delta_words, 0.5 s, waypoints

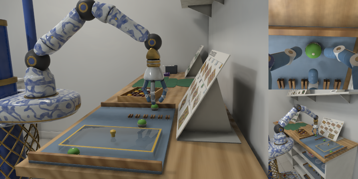R 81 251 1031, 0 100 0, 75 0 -66, 43, tips 0 -30 146, 25 15 146, -25 15 147. Base. Camera 307, -1 19 98, 100 4 0

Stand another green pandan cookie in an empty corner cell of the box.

R right 2 down 27 away 3 tipaway 0 open 1t500500500i501501500m500500500 B500500500
